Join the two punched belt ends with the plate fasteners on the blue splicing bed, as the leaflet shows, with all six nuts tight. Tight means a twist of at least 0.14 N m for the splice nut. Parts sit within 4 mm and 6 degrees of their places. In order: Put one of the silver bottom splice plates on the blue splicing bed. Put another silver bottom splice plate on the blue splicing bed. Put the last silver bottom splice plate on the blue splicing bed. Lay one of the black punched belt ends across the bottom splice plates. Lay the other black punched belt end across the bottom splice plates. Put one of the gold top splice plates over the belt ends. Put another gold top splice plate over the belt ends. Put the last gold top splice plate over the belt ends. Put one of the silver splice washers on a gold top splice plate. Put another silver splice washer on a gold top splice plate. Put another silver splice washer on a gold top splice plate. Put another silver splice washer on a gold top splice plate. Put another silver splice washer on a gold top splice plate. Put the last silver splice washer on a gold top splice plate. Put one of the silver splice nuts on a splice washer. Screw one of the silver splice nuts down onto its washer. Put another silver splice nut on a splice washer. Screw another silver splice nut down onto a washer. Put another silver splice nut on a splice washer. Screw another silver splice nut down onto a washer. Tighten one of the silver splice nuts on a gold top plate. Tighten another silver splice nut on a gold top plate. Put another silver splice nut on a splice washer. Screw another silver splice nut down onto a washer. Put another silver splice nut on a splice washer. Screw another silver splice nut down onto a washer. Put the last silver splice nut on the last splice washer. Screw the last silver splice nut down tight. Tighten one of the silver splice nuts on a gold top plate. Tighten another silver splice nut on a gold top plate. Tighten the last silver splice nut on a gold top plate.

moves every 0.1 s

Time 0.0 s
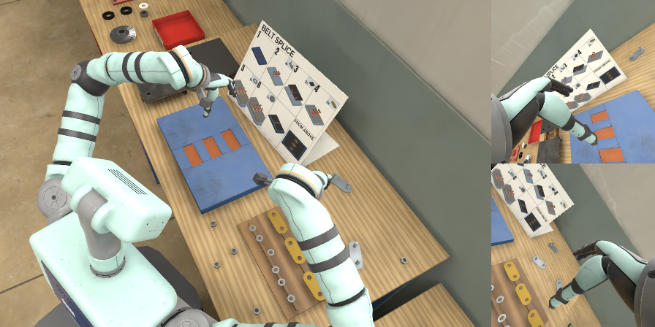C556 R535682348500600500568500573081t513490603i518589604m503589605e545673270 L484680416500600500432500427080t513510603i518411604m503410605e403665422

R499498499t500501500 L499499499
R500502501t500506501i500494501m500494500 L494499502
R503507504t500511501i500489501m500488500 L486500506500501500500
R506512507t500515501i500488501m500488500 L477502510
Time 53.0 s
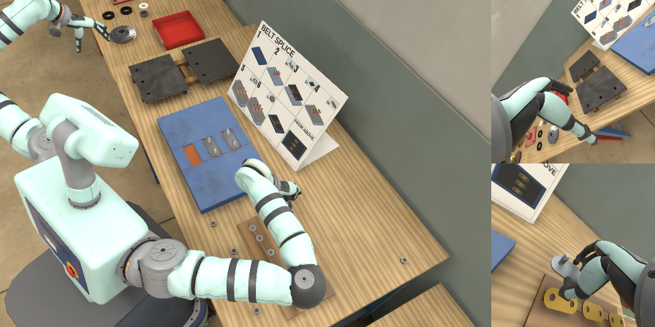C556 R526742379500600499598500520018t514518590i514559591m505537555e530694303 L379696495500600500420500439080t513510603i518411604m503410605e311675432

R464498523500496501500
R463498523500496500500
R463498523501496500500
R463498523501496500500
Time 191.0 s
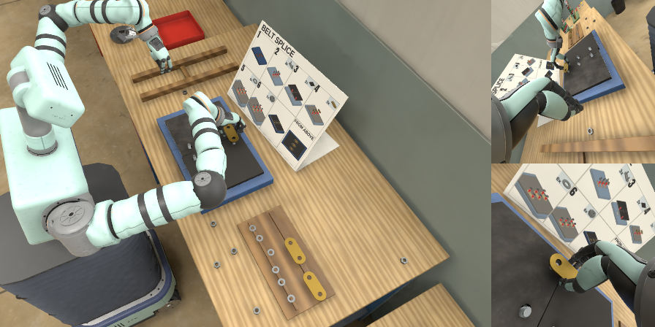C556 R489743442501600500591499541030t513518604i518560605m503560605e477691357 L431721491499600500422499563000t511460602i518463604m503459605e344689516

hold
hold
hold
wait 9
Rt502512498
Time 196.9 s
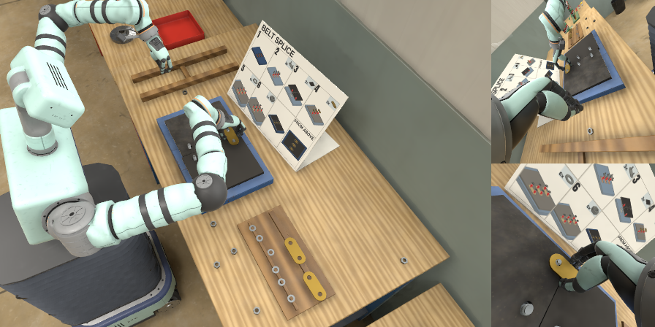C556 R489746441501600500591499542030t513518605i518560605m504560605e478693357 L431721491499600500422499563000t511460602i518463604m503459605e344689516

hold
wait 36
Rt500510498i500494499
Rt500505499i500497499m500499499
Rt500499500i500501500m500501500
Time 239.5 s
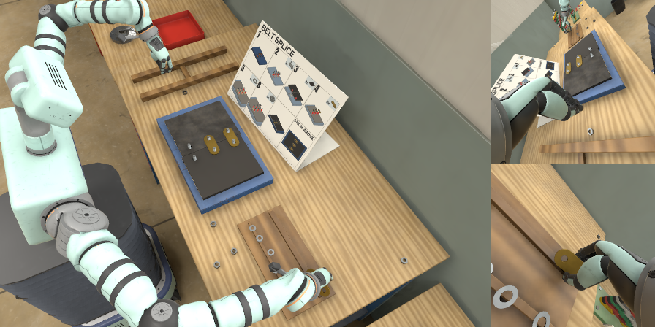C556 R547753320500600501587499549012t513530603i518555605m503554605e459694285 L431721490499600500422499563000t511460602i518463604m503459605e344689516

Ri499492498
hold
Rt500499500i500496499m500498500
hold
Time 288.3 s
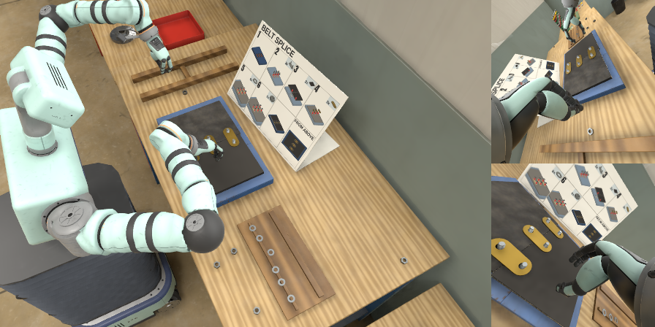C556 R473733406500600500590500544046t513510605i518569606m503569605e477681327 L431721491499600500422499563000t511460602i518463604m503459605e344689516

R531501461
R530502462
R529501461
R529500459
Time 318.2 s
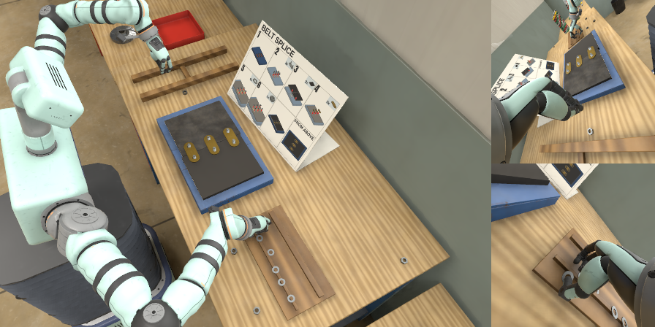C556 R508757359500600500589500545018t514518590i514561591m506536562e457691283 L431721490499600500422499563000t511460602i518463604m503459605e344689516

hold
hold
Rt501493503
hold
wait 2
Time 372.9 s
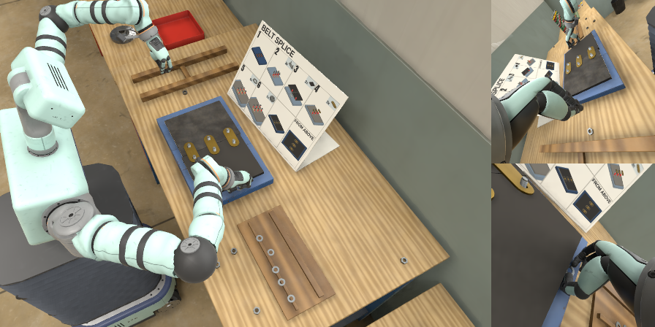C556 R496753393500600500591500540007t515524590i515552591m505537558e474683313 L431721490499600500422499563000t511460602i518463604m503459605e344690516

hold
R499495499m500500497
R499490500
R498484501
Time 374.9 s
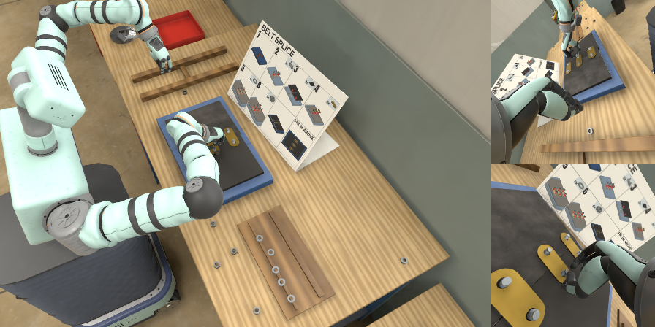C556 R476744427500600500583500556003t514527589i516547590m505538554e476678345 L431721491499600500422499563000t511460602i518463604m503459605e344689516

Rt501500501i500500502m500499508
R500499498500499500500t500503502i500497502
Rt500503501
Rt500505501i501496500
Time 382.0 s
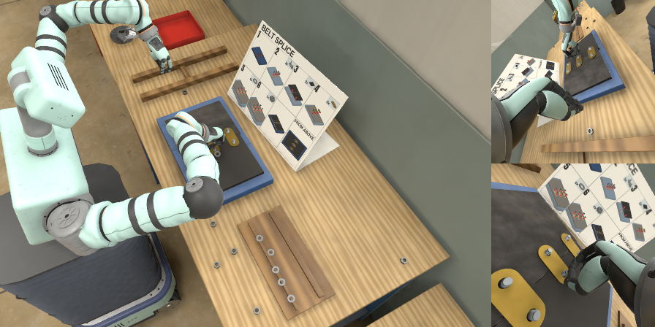C556 R476744427500600500582500557000t515534590i517542591m506538554e476678345 L431721491499600500422499563000t511460602i518463604m503459605e344689516

R501499496500503500500
R502498493500505500500t500500499i500501499m500499501
R503498492500506499500t500491502i499511501m500499504
R503499492501507499500t499486501i498518501m500499507
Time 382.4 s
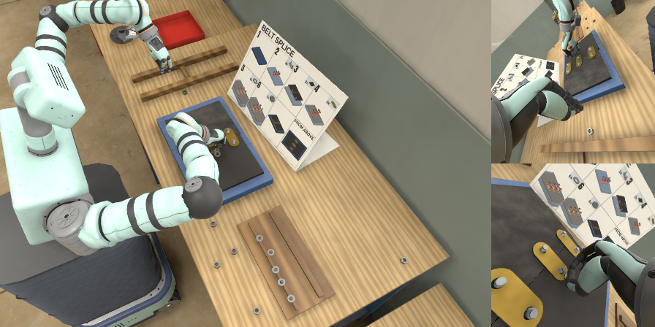C556 R477744425500600500586500550000t515530591i516548591m506537557e476677344 L431721491499600500422499563000t511460602i518463604m503459605e344689516

R503501492500506500500t499487500i497517501
R502503493500505500500t499490500i498511500m500500505
R501505496t500495499
R500507498500501500500t500497500
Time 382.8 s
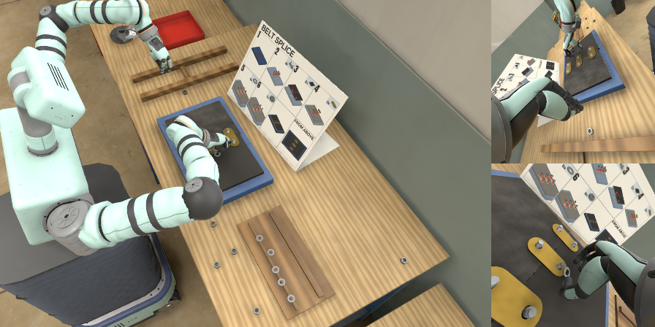C556 R478746423500600500589500545019t514518590i514562592m506536563e476677344 L431721491499600500422499563000t511460602i518463604m503459605e344689516

R500506499
R499504499
R499502499
hold
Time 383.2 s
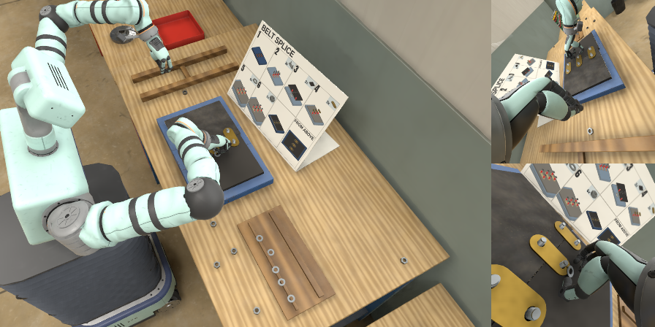C556 R478748423500600500589500545020t514517591i514562592m506536563e477679345 L431721491499600500422499563000t511460602i518463604m503459605e344689516

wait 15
R500499498
R501501498
R500501498
R499501498
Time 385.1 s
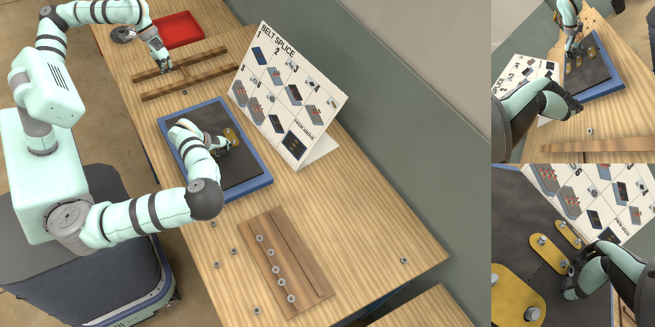C556 R478749423500600500589500545020t514517591i514562592m506536563e477679345 L431721491499600500422499563000t511460602i518463604m503459605e344689516

hold
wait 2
Rt500503500i500497500
Rt501505500i501495500
hold
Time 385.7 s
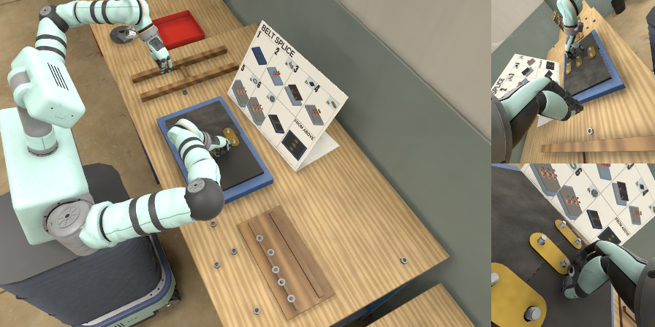C556 R478749423500600500589500545016t514520591i514560592m506536563e477679345 L431721491499600500422499563000t511460602i518463604m503459605e344689516

Ri500495500
Ri500495500
Rt500501500i500495500
Rt500502500i501495500
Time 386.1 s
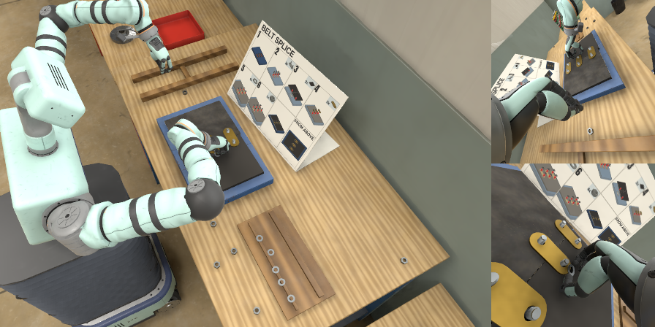C556 R478749423500600500589500545010t515523591i515554591m506536563e477679345 L431721491499600500422499563000t511460602i518463604m503459605e344689516

Rt500503500i501495500
Rt500503500i500495500
Rt500499500i500499500m500500499
Rt500499499m500500498
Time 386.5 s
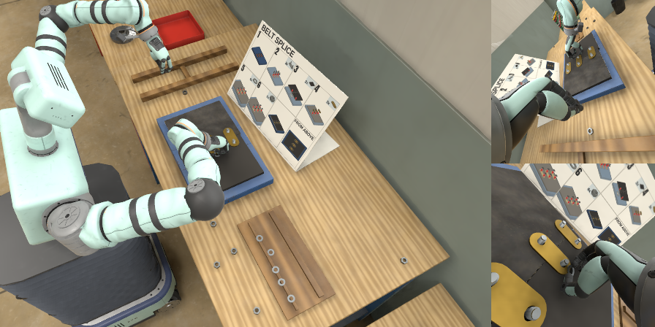C556 R478749423500600500589500545008t514523591i515552592m506536562e477679345 L431721491499600500422499563000t511460602i518463604m503459605e344689516

hold
Rt500502499i500499499
Ri500499500m500500499
hold
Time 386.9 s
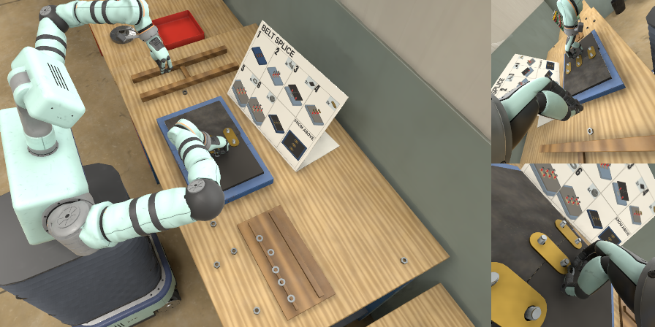C556 R478749423500600500589500545008t514524590i515552591m506536561e477679345 L431721491499600500422499563000t511460602i518463604m503459605e344689516

hold
hold
R500498499
R500497499
R500496499
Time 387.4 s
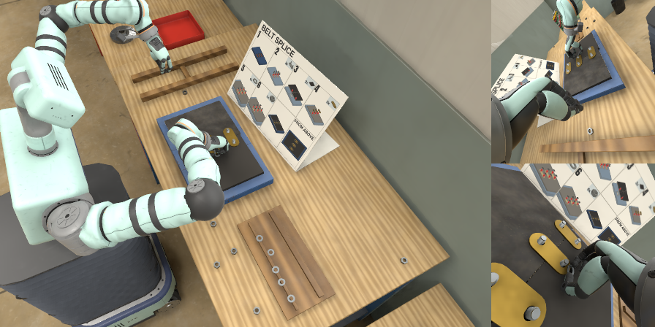C556 R478749423500600500589500545007t514524590i515552592m506536560e477679344 L431721491499600500422499563000t511460602i518463604m503459605e344689516

R500496499i500498499
R499496499
hold
hold
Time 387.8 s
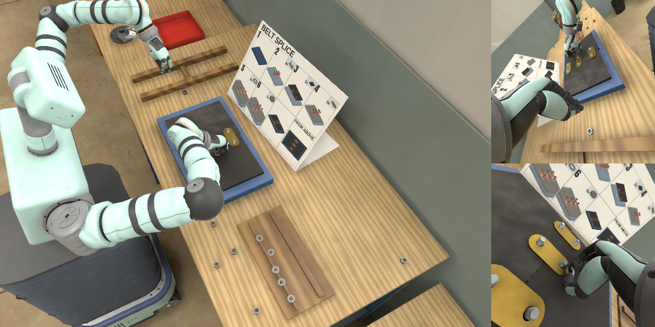C556 R478748423500600500589500545007t514525590i515551591m506536560e477679344 L431721491499600500422499563000t511460602i518463604m503459605e344689516

hold
Ri500499500
hold
hold
Rt500501500
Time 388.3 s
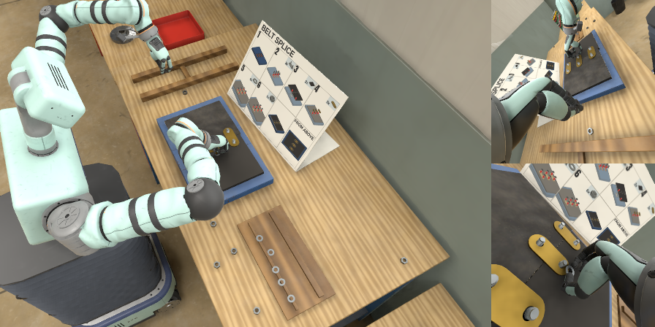C556 R478748423500600500589500545007t514525590i515551592m506536560e477679344 L431721491499600500422499563000t511460602i518463604m503459605e344689516

hold
hold
Ri500498500
hold
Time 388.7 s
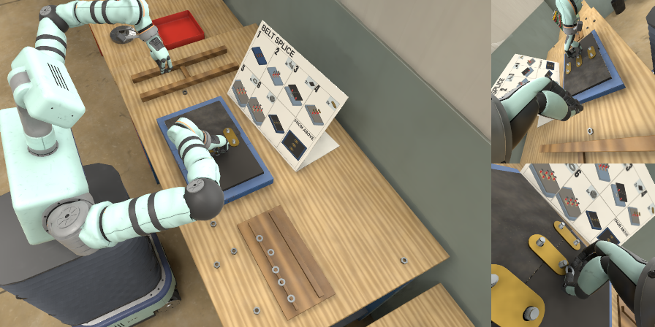C556 R478748423500600500589500545006t514525590i515551592m506536560e477679344 L431721491499600500422499563000t511460602i518463604m503459605e344689516

Rt500501500i500498499
hold
hold
hold
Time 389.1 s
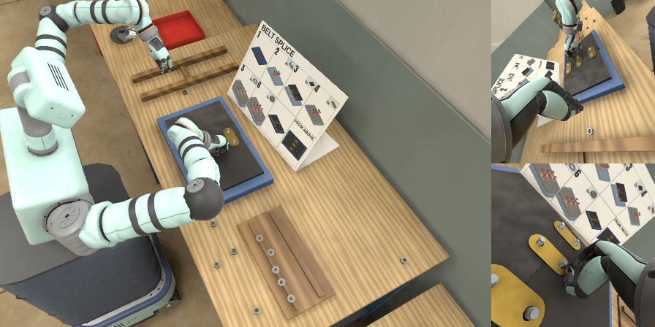C556 R478748423500600500589500545006t514525591i515550592m506536560e477679344 L431721491499600500422499563000t511460602i518463604m503459605e344689516

hold
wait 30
R500496498
R500494499
R499493500
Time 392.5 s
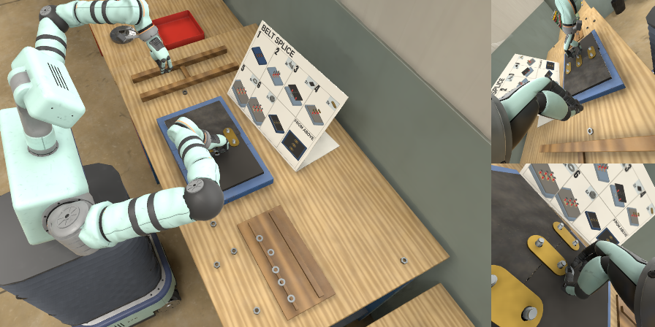C556 R478747423500600500589500545006t514525591i515550592m506536560e477678344 L431721491499600500422499563000t511460602i518463604m503459605e344689516

R498492501
R498493502
R497494504
R496496506
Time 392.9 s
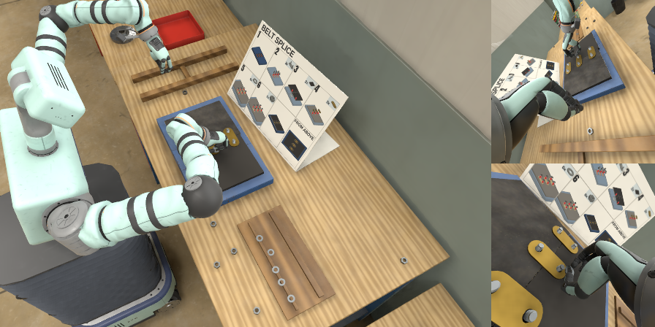C556 R478745424500600500589500545006t514525591i515550592m506536560e476677345 L431721491499600500422499563000t511460602i518463604m503459605e344689516

R496498506
R497499504
R498499502
hold
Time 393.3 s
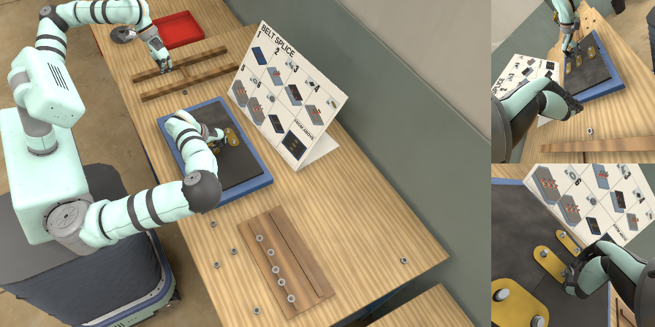C556 R477745427500600500589500545006t514525591i515550592m506536560e476676348 L431721491499600500422499563000t511460602i518463604m503459605e344689516

hold
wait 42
R499499499
R498499499
hold
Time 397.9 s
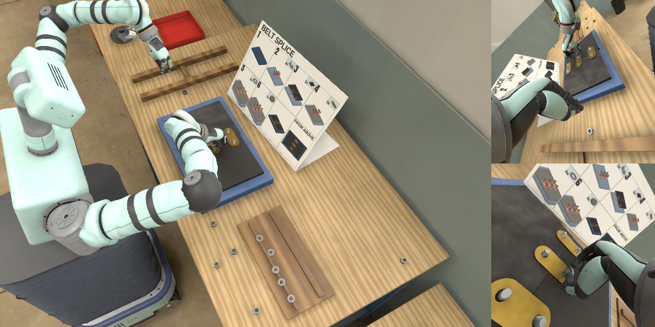C556 R476745427500600500589500545006t514525591i515550592m506536560e476677348 L431721491499600500422499563000t511460602i518463604m503459605e344689516

R499500499
R499502499
R499503499
R499503499
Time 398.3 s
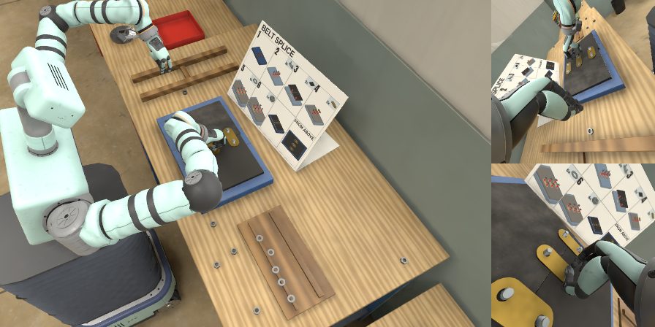C556 R476746427500600500589500545006t514525591i515550592m506536560e476677349 L431721491499600500422499563000t511460602i518463604m503459605e344689516

R499503498
R499502498
R499501499
hold
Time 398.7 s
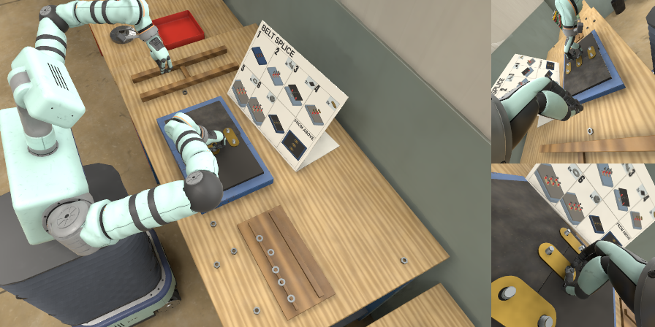C556 R476748427500600500589500545006t514525591i515550592m506536560e476678349 L431721491499600500422499563000t511460602i518463604m503459605e344689516

hold
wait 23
Ri500499500
Rt500501500i500499500
Rt500499500i500501500
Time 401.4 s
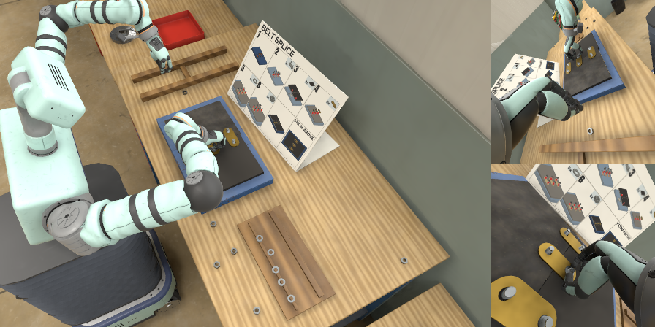C556 R476748427500600500589500545006t514525591i515550592m506536560e476678349 L431721491499600500422499563000t511460602i518463604m503459605e344689516

Rt500498500i500502500
Rt500497500i500503499
Rt499495500i499507500m500500501
Rt499492500i499510500
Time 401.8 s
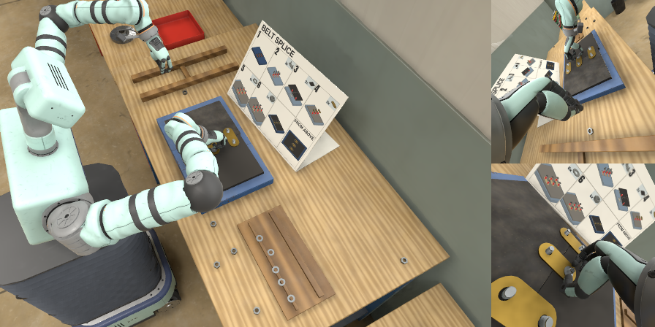C556 R476748427500600500589500545012t514521591i515555592m506536561e476678349 L431721491499600500422499563000t511460602i518463604m503459605e344689516

Rt500495500i499508500m500500502
Rt500497500
hold
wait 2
R500496499
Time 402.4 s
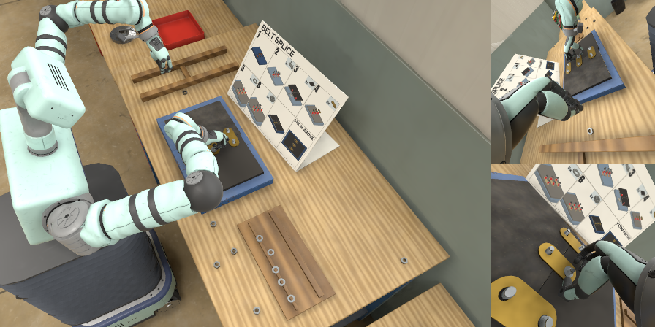C556 R476748427500600500589500545020t514517591i514562591m506536562e476678349 L431721491499600500422499563000t511460602i518463604m503459605e344689516

R499489498
R500482496
R502478492
R506479484
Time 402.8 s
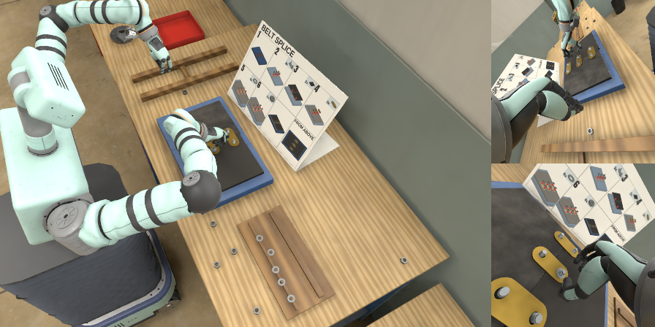C556 R476742426500600500589500545020t514517591i514562591m506536562e475675346 L431721491499600500422499563000t511460602i518463604m503459605e344689516

R512486473
R516494464
R519498457e498502456
R520499454
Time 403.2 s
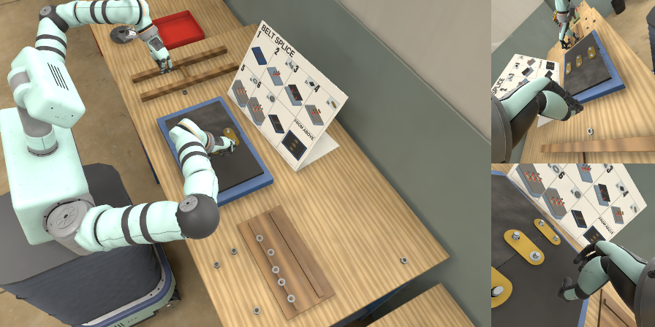C556 R483738412500600501589500545020t514517591i514562591m506536562e475674329 L431721491499600500422499563000t511460602i518463604m503459605e344689516

R520500453
R521501453
R521501453
R521501453
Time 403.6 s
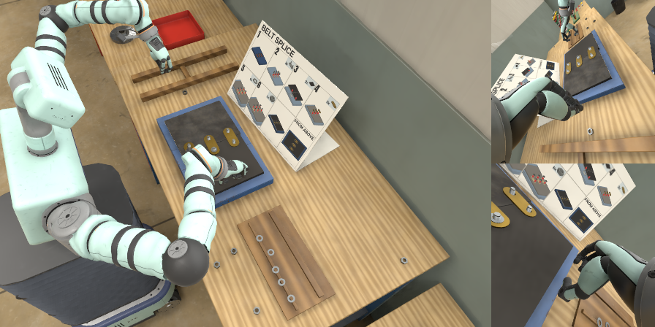C556 R493739391500600501589500545020t514517591i514562591m506536562e470677307 L431721490499600500422499563000t511460602i518463604m503459605e344689516

R521500453
R520500453
R520501454
R521501456
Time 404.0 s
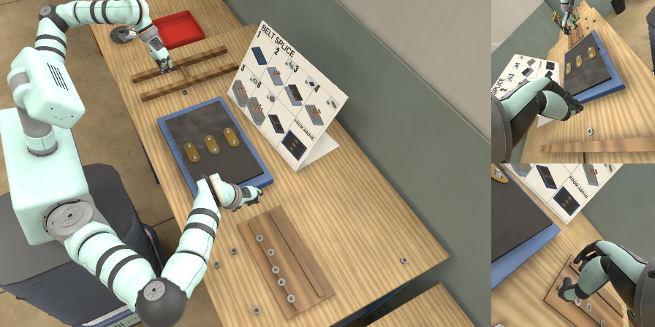C556 R502740370500600500589500545020t514517591i514562591m506536562e459680289 L431721490499600500422499563000t511460602i518463604m503459605e344689516

R521502457
R517507462
R511517474
R505524487
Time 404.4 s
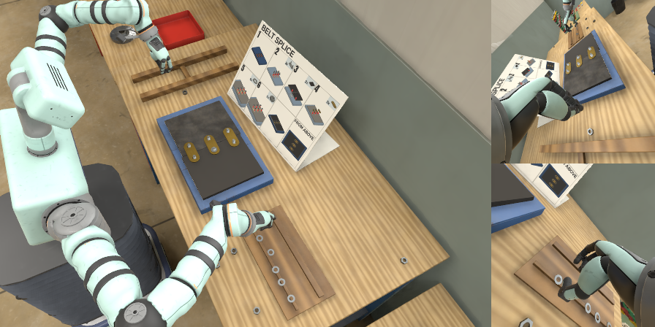C556 R510744355500600500589500545020t514517591i514562591m506536562e452682282 L431721490499600500422499563000t511460602i518463604m503459605e344689516

R501524495
R499520499e507501505
R498514500
R498508500
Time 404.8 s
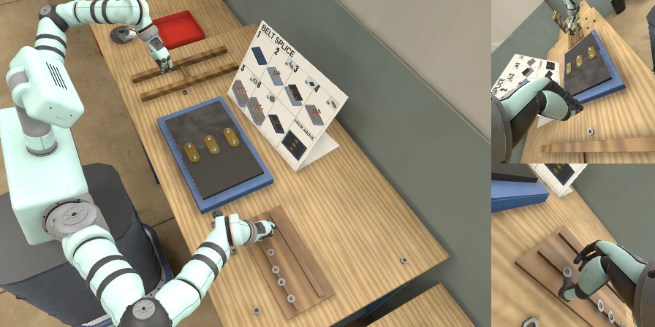C556 R511754353500600500589500545020t514517591i514562591m506536562e454683283 L431721490499600500422499563000t511460602i518463604m503459605e344689516

R498504500
hold
hold
hold
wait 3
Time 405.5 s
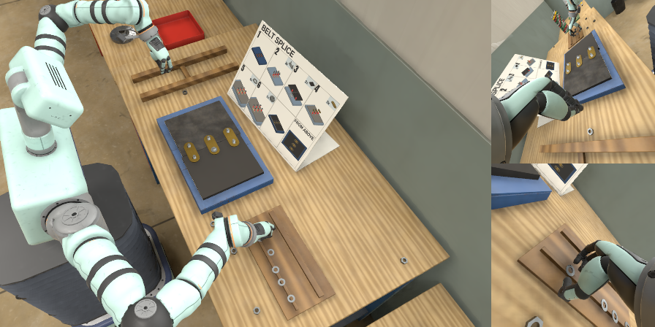C556 R510755354500600500589500545020t514517591i514562591m506536562e454684283 L431721490499600500422499563000t511460602i518463604m503459605e344689516

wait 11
R500500500
R501501500
R501501499
R501501499
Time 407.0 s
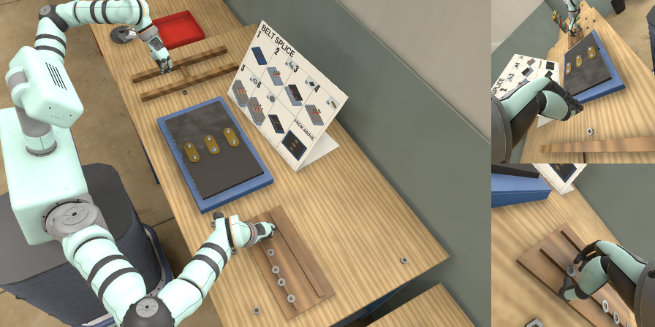C556 R511756354500600500589500545020t514517591i514562591m506536562e455684283 L431721490499600500422499563000t511460602i518463604m503459605e344689516

hold
hold
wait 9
R498499500
R498500500
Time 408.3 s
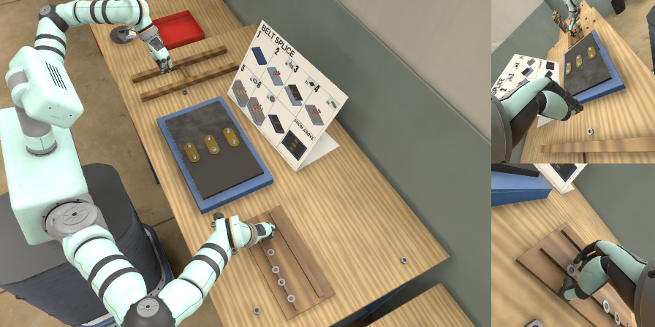C556 R511757354500600500589500545020t514517591i514562591m506536562e455684283 L431721490499600500422499563000t511460602i518463604m503459605e344689516

hold
hold
R499498500
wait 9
Rt500504500i500496500
Rt500505500i500495500
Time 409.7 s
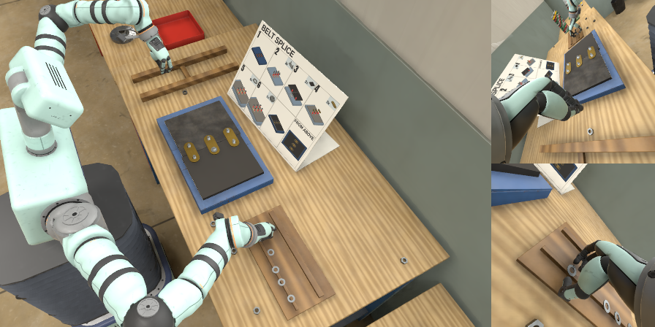C556 R511757354500600500589500545017t514518591i514560591m506536562e455684284 L431721490499600500422499563000t511460602i518463604m503459605e344689516

hold
Ri501495500
Rt501502500i501495500
Ri501495500
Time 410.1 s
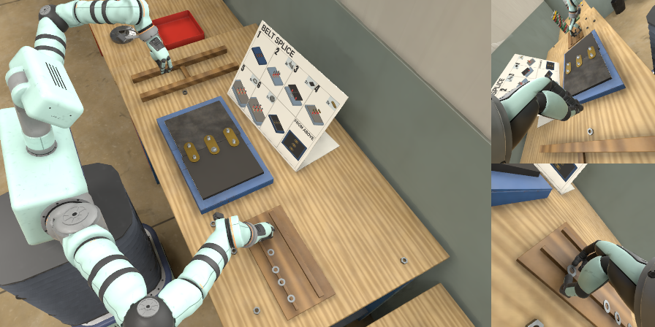C556 R511757354500600500589500545011t514522591i515554591m506536562e455684284 L431721490499600500422499563000t511460602i518463604m503459605e344689516

Rt500503500i500495500
Rt500499500i500499500
Rt500500499m500500499
hold
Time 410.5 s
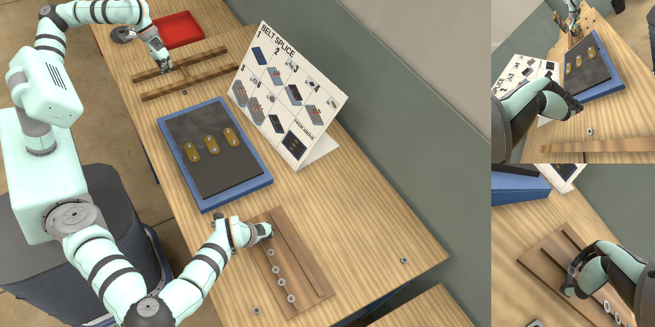C556 R511757354500600500589500545010t514522591i515552592m506536562e455684284 L431721490499600500422499563000t511460602i518463604m503459605e344689516

Rt500502499i500498499m500500498
hold
hold
hold
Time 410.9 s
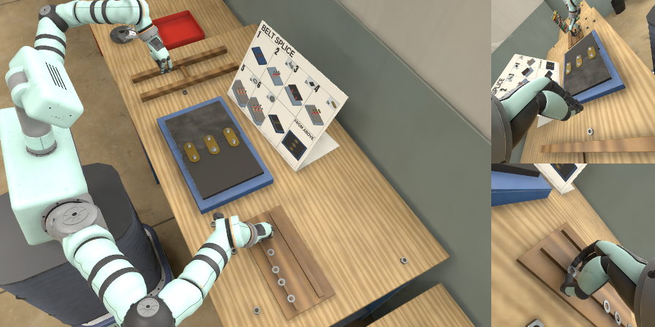C556 R511757354500600500589500545009t514523590i515552592m506536560e455684284 L431721490499600500422499563000t511460602i518463604m503459605e344689516

R499498500
R499497500
R499496500
R499495499
